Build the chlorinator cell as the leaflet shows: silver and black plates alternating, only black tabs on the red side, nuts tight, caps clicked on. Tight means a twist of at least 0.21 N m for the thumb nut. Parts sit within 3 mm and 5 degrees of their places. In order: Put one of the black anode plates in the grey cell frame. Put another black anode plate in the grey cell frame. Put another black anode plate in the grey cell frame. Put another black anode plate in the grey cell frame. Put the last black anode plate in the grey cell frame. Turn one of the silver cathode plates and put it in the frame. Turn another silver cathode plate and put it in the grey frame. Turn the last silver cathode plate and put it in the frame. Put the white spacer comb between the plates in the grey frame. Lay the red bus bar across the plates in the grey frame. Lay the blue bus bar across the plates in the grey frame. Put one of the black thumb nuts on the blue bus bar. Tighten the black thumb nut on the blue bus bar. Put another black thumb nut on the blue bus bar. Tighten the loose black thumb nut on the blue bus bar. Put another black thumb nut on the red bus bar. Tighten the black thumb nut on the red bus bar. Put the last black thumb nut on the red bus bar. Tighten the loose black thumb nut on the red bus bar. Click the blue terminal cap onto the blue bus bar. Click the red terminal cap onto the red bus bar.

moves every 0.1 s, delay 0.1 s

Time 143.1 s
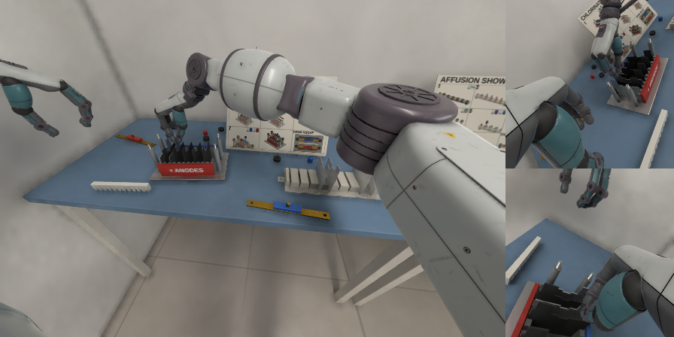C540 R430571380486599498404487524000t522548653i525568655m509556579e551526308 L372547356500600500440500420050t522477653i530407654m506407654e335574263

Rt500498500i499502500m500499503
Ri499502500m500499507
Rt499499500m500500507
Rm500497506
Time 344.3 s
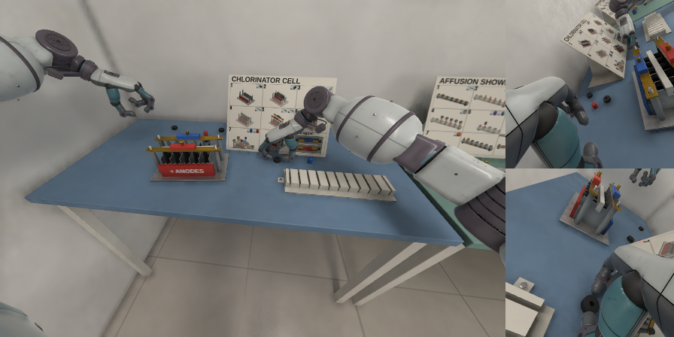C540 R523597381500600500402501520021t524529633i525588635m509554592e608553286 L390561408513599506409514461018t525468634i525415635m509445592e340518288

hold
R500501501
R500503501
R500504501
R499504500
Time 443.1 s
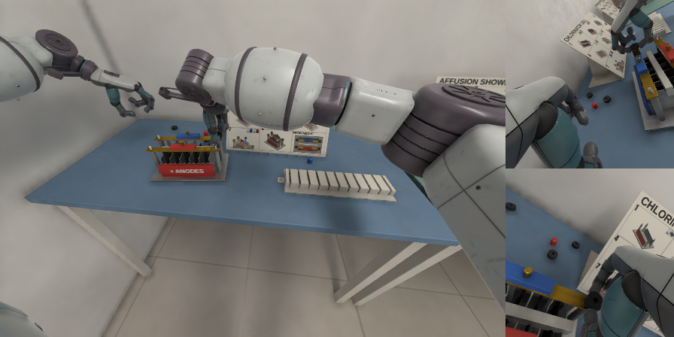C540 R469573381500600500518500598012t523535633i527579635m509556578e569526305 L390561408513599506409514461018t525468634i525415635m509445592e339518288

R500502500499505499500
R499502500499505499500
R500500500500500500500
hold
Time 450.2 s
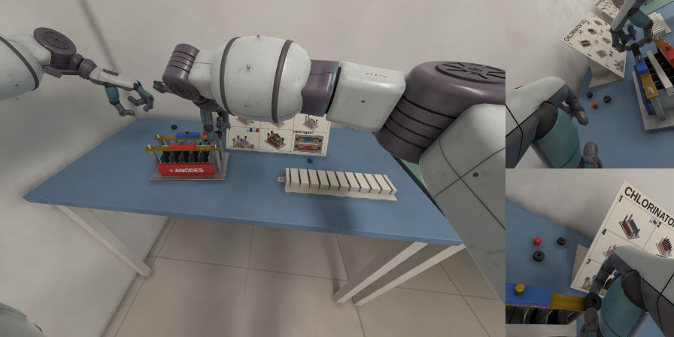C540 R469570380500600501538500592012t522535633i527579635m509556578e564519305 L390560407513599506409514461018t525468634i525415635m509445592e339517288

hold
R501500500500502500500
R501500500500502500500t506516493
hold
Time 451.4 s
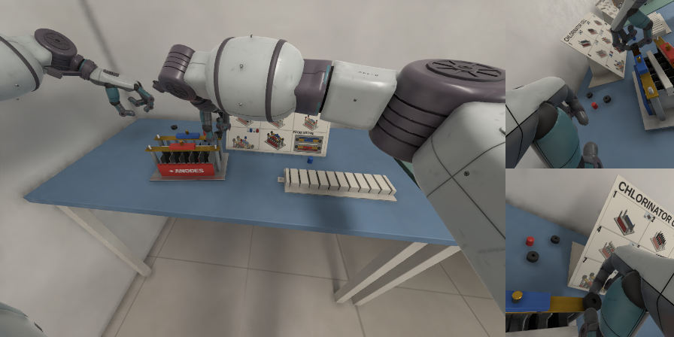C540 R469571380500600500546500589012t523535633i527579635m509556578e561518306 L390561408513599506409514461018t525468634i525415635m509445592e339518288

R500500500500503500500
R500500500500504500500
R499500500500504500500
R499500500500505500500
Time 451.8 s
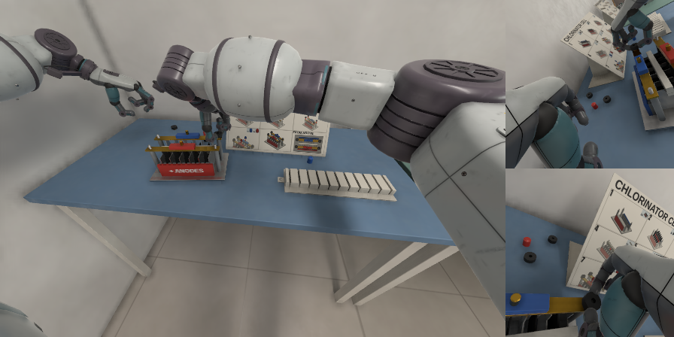C540 R469571380500600501549499587012t523536633i527578635m509556578e560519306 L390561408513599506409514461018t525468634i525415635m509445592e339518288

R500500500499505500500
R500500501499505500500
R499500501500504500500
R499500501500504500500
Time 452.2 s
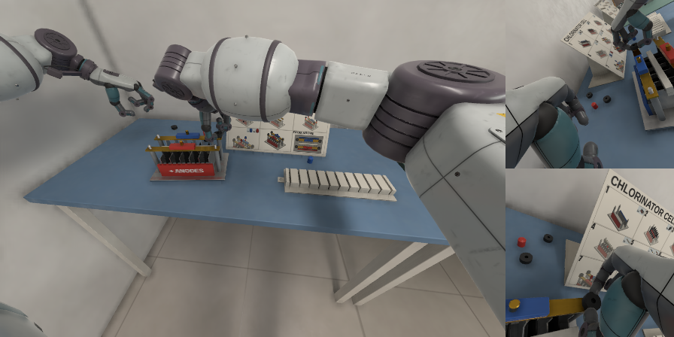C540 R469571380500600500554500584011t523536633i527578635m509556578e559519306 L390561408513599506409514461018t525468634i525415635m509445592e339518288

R500500500500504500500
hold
R500500500500502500500
R500500500500502500500
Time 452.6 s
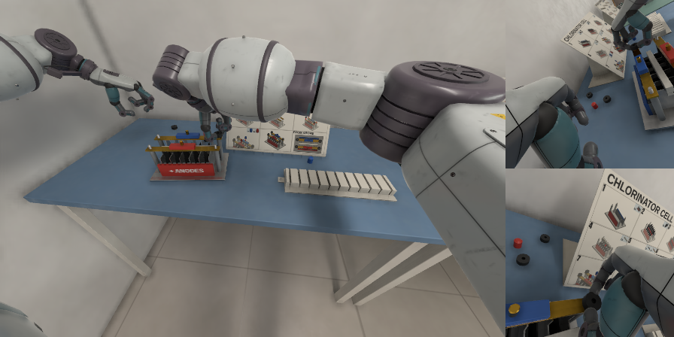C540 R469571380500600501557500582011t523536633i527578634m509556578e558519306 L390561408513599506409514461018t525468634i525415635m509445592e339518288

R500500501500503500500
hold
hold
R500500500
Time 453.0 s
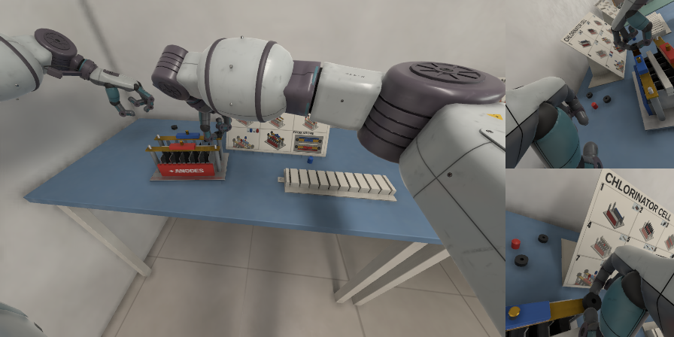C540 R469571380500600501559500581011t523536633i527578634m509556578e557519307 L390561408513599506409514461018t525468634i525415635m509445592e339518288

hold
Rt506516494
hold
R500500500499502500500
R500500500499504500500
R500500500500505499500
R500500500500505499500
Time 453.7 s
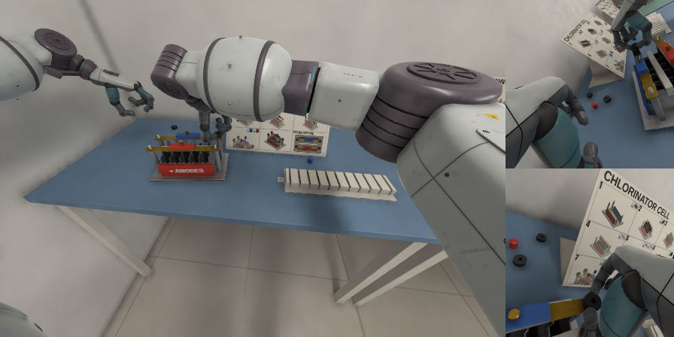C540 R469571380500600500562500579011t524536633i527578634m509556578e556519307 L390561408513599506409514461018t525468634i525415635m509445592e339518288

R500500500500505500500e495495500
R500500500500505500500e495491499
R500500500500504500500
R500500500500503500500e496493499
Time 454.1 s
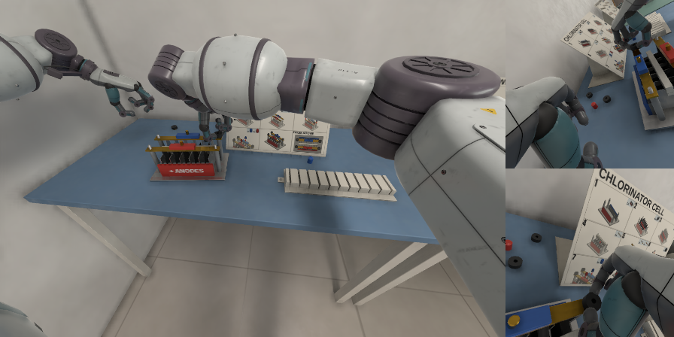C540 R469572380500600500566500575011t523536633i527578635m509556578e554518307 L390561408513599506409514461018t525468634i525415635m509445592e340518288

R500500500500502500500 Le500502500
R500500500500500500500 L500500500
hold
hold
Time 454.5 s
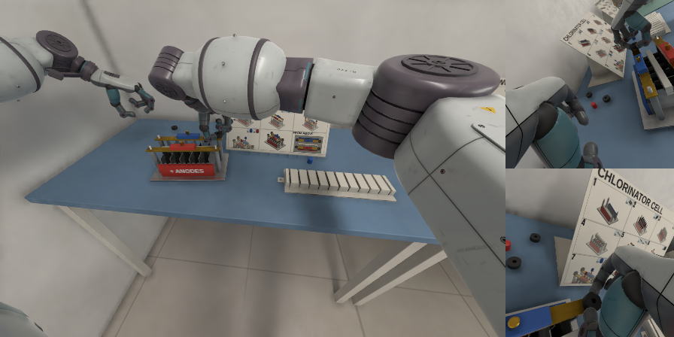C540 R469571380500600500566500575011t524536633i527578634m509556578e554517307 L390562408513599506409514461018t525468634i525415635m509445592e339518288

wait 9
Rt507516493i502486494
hold
hold
hold
hold
hold
hold
hold
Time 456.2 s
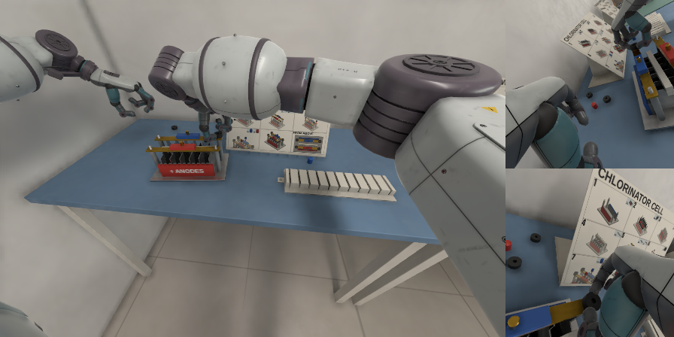C540 R469572380500600500566500575011t525536633i527578634m509556578e554517307 L390561408513599506409514461018t525468634i525415635m509445592e339518288

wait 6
Rt504510497i501491497 L501504508500497501500t500503500i500497501
Rt501502500i500498500 L503508517499494501500
Rt500499500i500500499 L504513526498491502500i500498500
R500499500i500500499 L504517533498488503500
R500492500t501499499i500500499 L505519537499487504500
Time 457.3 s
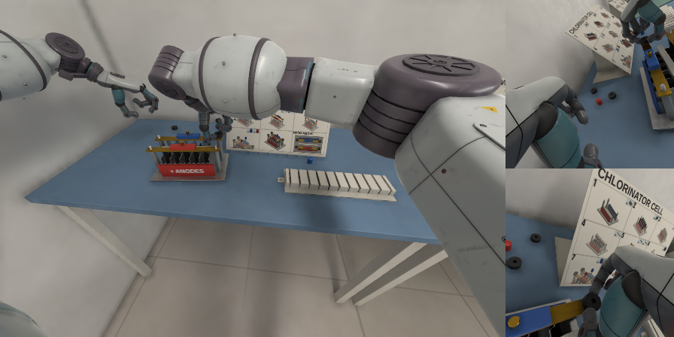C540 R469571380500600500566500575013t524535633i527579635m509556578e554517307 L391564414511599505412512454022t524471634i525412635m509445592e343513292

R501481500500500500500t501499500i500501500e500480497 L505519539499487504500
R504471500500496500500t501495501i500503500e506466494 L505518538499486503500e527484528
R509467499500491500500t500495500i499506500m500499506 L505517538499486503500
R515476500500486500500t500498500m500499507 L506516538499486503500
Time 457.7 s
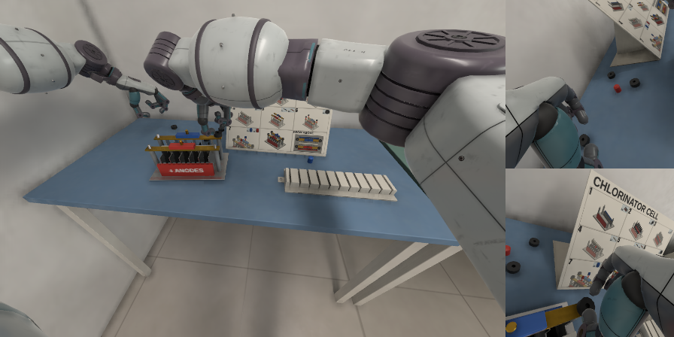C540 R470564380500600500565500576016t525533633i527581635m509556578e554509305 L392571429506600503422506438022t525471634i525413635m509445592e353505303

R520491501500483501500i498503500m500500507e535495493 L507520537498487503500
R521500502499482501500m500500507 L507526533499488503500e524508526
R521501501499481500500m500500507 L506530528499489502500
R519499500500481500500m500499506e538513493 L504527519500492501500e513513515
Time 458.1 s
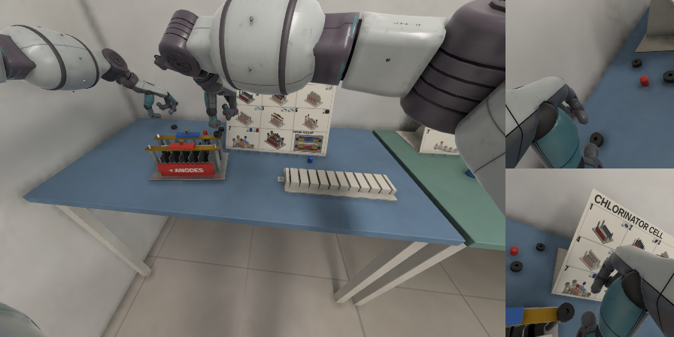C540 R476558380500600500547500588020t525530633i525586635m509555587e566505302 L395580443502600500434501425022t525471634i525413635m509445592e366505316

R520501498500481501500 L503521512501495501500e507514510
R522500499500481501500 L501511506501497501500
R522500500500481501500 L500504502
R520500500500481500500
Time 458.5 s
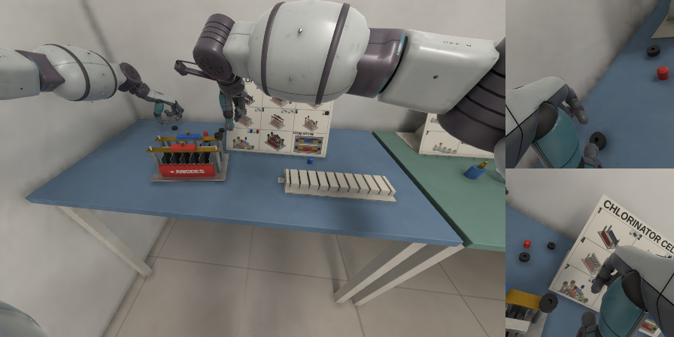C540 R485560380501600500521500598019t524531633i525586635m509554592e582510299 L397590449501600499440500420022t525471634i525413635m509445592e370511321

R520499500500481500500
R519500500499481501500
R520501500499482501500
R520500501500482501500e525509487
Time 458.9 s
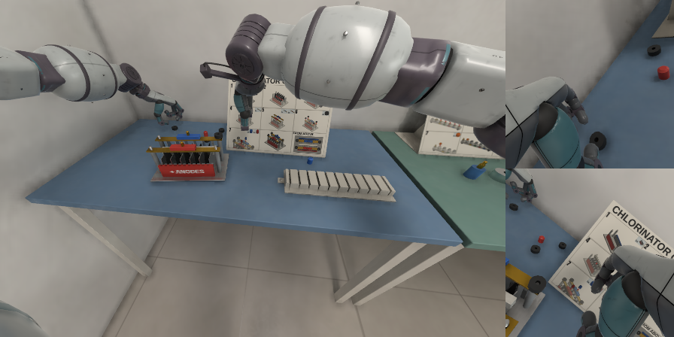C540 R493559380501600500493500600019t525531633i525586635m509554593e594515294 L396590450500600500441500420022t525471634i525413635m509445592e370511322

R521499501500481500500 Le499501500
R521499500500481500500
R522505499499481501500
R524502502499481501500e521511488
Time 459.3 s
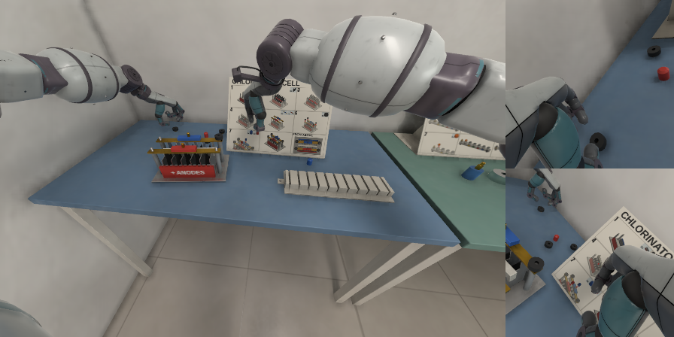C540 R502561381501600500467500594019t525531633i525586635m509554593e604520290 L397591450500600500441500420022t525471634i525413635m509445592e370512322

R529506501499481500500
R532509499499482500500
R535511499500482501500
R537514498500481501500e519520485
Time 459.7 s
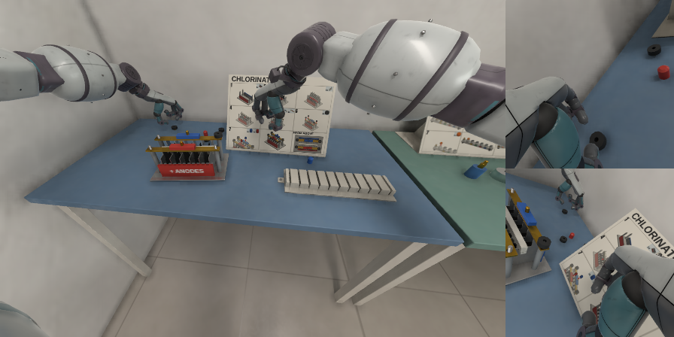C540 R513561380501600500443500582019t525531633i525586635m509554593e612524284 L396589449500600500440500420022t525471634i525413635m509445592e370511321

R538514499499481500500
R537513499499481500500
R537517499499481500500
R536514500500481500500
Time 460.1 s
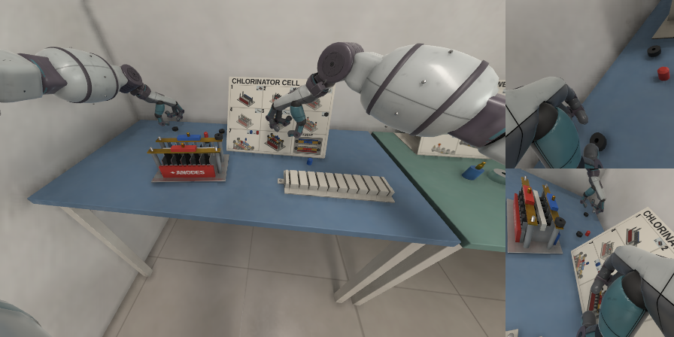C540 R528568380500600500423500564019t525531633i525586635m509554593e619534279 L397591450500600500440500420022t525471634i525413635m509445592e370512322

R536512499499481500500e506512495
R536512498499481500500
R536514499499482499500
R533520501500483499500
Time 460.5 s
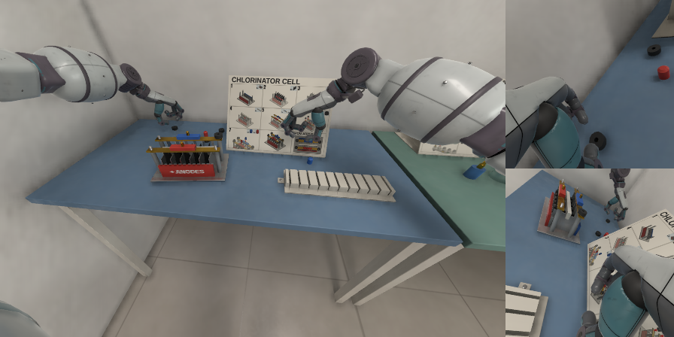C540 R543573379500600500409500540019t525531633i525586635m509554593e622540276 L396590449500600500440500420022t525471634i525413635m509445592e370512321

R528528503500484499500
R520529504499489499500e494511504
R511524504499493499500
R504513503
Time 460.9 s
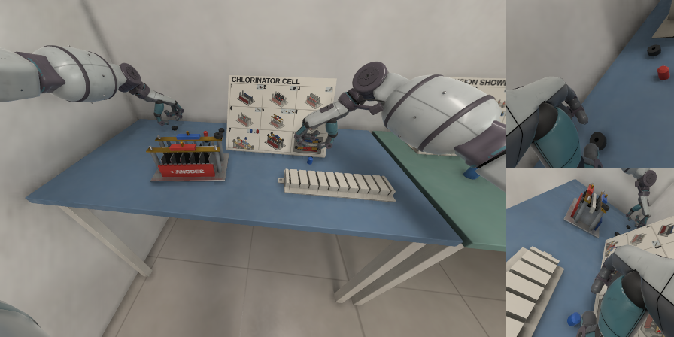C540 R555583380500600501402500520019t525531633i525586635m509554593e621546276 L396590450500600500441500420022t525471634i525413635m509445592e370512321

hold
hold
hold
hold
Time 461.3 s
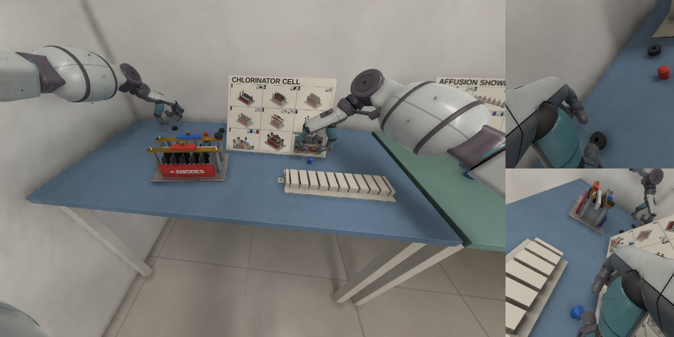C540 R556586380500600500402500517019t525531633i525586635m509554593e620547277 L396590450500600500440500420022t525471634i525413635m509445592e370512321

L500505501
L500510501
L500513501
L500512501
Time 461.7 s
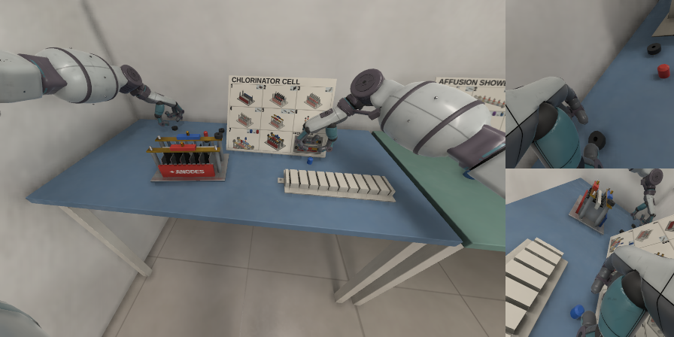C540 R556586380501600500402500517019t525531633i525586635m509554593e620547277 L397592450500600500440500420022t525471634i525413635m509445592e370513322

L500512500
L500511499
L500507499
L500503500
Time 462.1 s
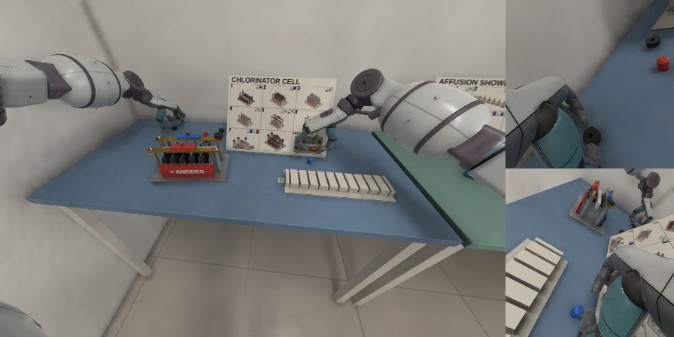C540 R556586380501600500402500517019t525531633i525586635m509554593e620547277 L397597450500600500440500420022t525471634i525413635m509445592e370515322

hold
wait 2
L500502501
L500504501
L500505501
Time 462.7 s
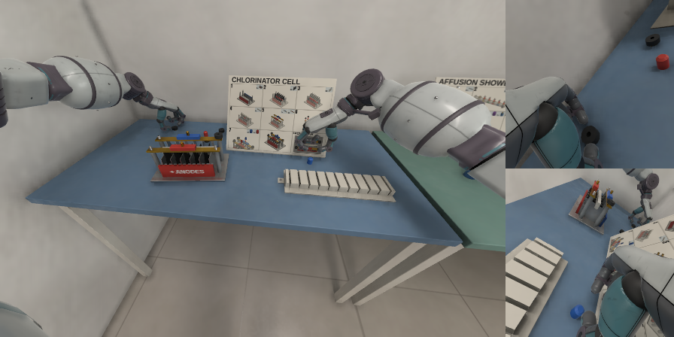C540 R556586380501600500402500517019t525531633i525586635m509554593e620547277 L397598450500600500440500420022t525471634i525413635m509445592e371515323

L500503501
L500503501
L500503500
L500504500
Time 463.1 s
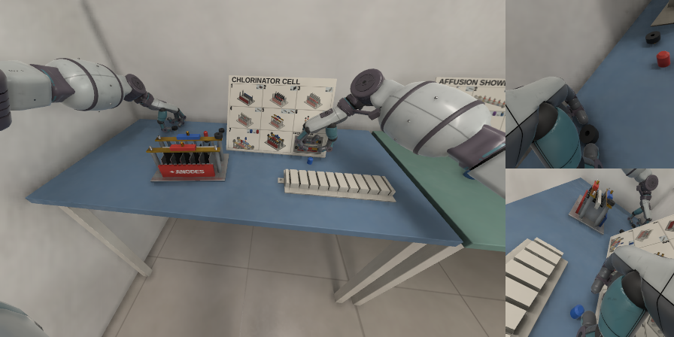C540 R556586380501600500402500517019t525531633i525586635m509554593e620547277 L397599450500600500440500420022t525471634i525413635m509445592e371516323

L500504500
L500504500
L500504500
L500500500
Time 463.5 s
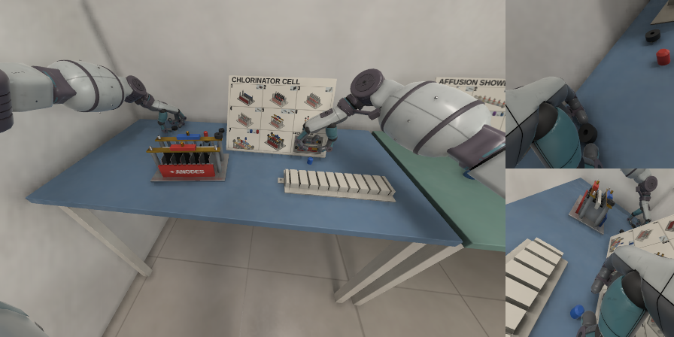C540 R556586380501600500402500517019t525531633i525586635m509554593e620547277 L397600450500600500441500420022t525471634i525413634m509445592e371517323

hold
Li499499501
hold
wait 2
Lt500499499
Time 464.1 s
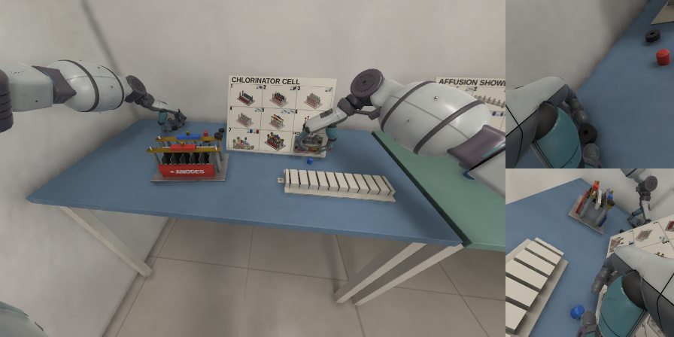C540 R556586380501600500402500517019t525531633i525586635m509554593e620547277 L397600450500600500440500420022t524471634i525412635m509445592e371517323

Lt500496500i501504500
L499501500t500495500i501505500
hold
Li500505500
Li500505501
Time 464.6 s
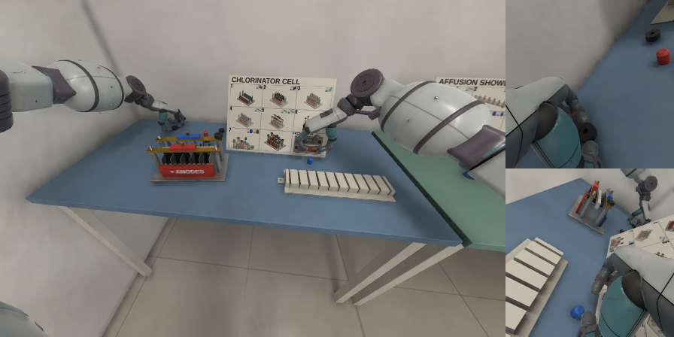C540 R556586380501600500402500517019t525531633i525586635m509554593e620547277 L396600450500600500440500420015t525467633i526417635m509445592e371517323

Lt499499500
Lt500502500i500500499
L500502500500501501500t500499499i500501499m500500498
Lt501497498i501502498m500501496
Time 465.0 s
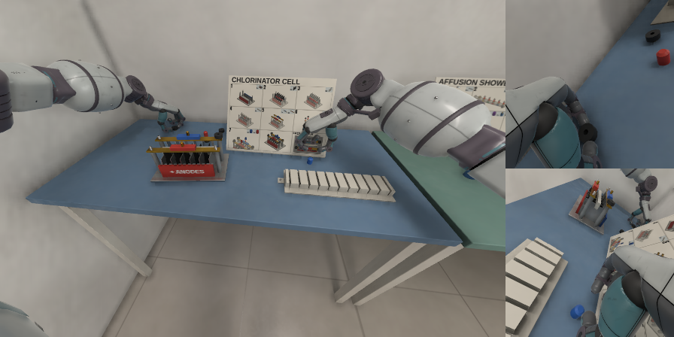C540 R556586380501600500402500517019t525531633i525586635m509554593e620547277 L396600450500600500440500420014t524467634i526420635m509445592e371517323

hold
Lt500496499i500504499m500500496
Lm500500496
Lm500500496
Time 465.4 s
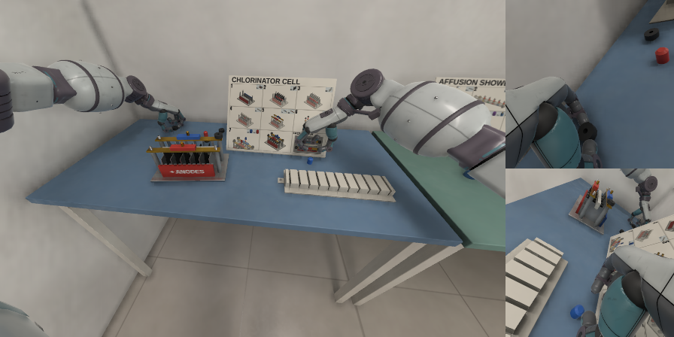C540 R556586380501600500402500517019t525531633i525586635m509554593e620547277 L396601450500600500440500420012t525465633i526421634m509446588e371517323

L500501500m500500496
Lm500500496
L500502500
Lm500500497
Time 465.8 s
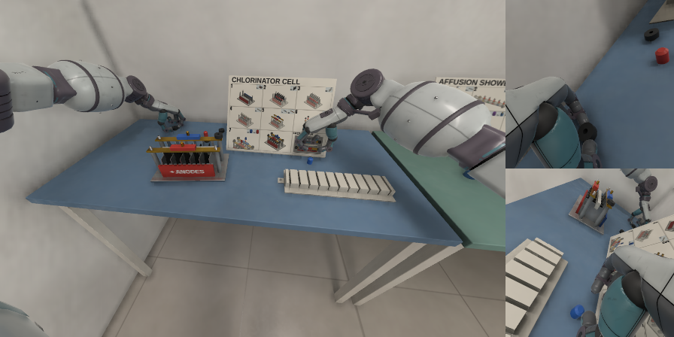C540 R556586380501600500402500517019t525531633i525586635m509554593e620547277 L397601450500600500440500420012t524465633i526421634m509446582e371517324

hold
L500501500m500499498
hold
hold
L500502500
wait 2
L500497500
L500494500
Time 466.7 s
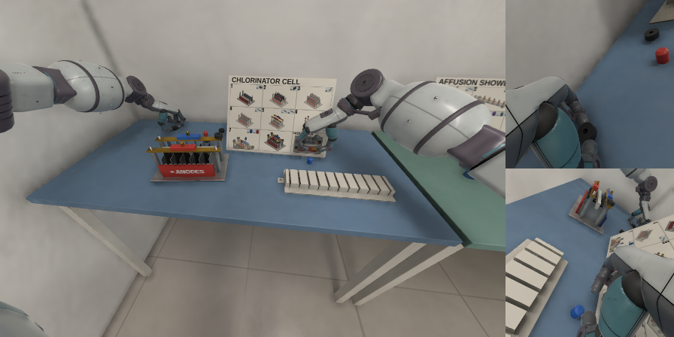C540 R556586380501600500402500517019t525531633i525586635m509554593e620547277 L397601450500600500440500420012t524465633i526421634m509445579e371517324

L500491501
L500491500
L501490500
L501489499
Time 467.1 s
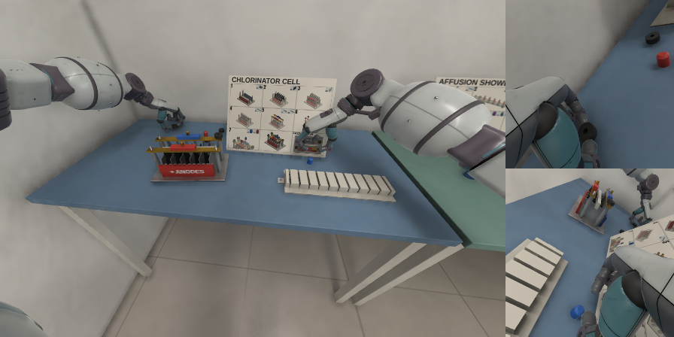C540 R556586380501600500402500517019t525531633i525586635m509554593e620547277 L397598450500600500440500420012t524465633i526420635m509445579e371516323

L500486498
L500483497
L501475495500499499500
L502469492
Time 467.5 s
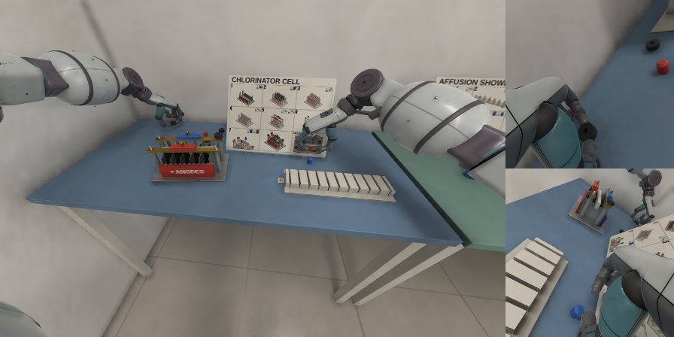C540 R556586380501600500402500517019t525531633i525586635m509554593e620547277 L397592450500600500440500420012t524465633i526420635m509445579e370513322

L502467487
L504470483
L505475479500499500500
L506478476500498500500
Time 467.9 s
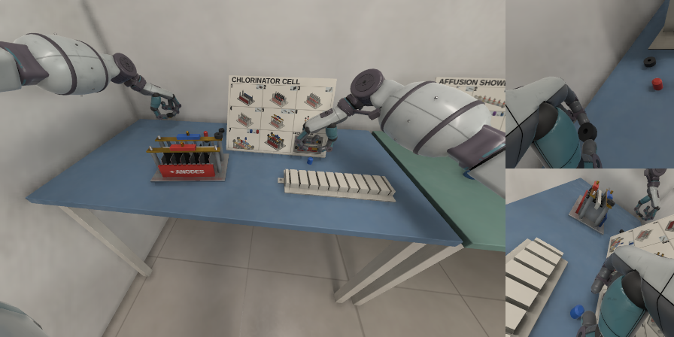C540 R556586380500600500402500517019t525531633i525586635m509554593e620547277 L398580445500600500441500420012t524465633i526420635m509445579e365507316

L507480472499497500500
L508481470e480489474
L508482470499498500500
L508483471500498500500
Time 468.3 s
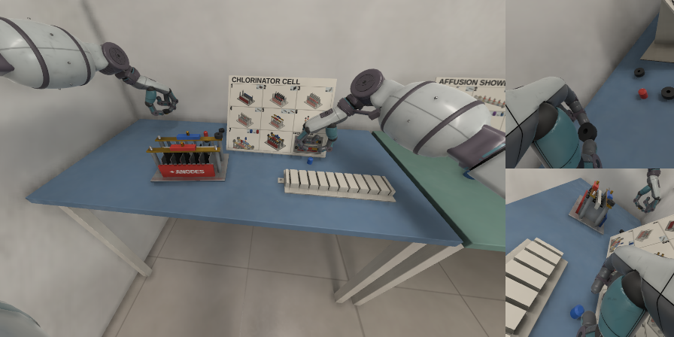C540 R556586380500600500402500517019t525531633i525586635m509554593e620547277 L400571434500600501443500418012t524465633i526420635m509445579e356502306

L508483471499498500500
L508482471499498500500
L507484470499497500500
L507487468
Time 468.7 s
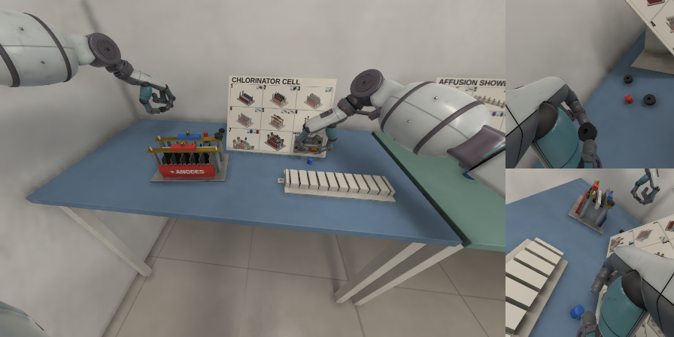C540 R556586380500600500402500517019t525531633i525586635m509554593e620547277 L404564422500600501446501416012t524465633i526420635m509445579e348502295

L507492467499498500500
L508496466499498500500
L508500466499497500500
L508501467
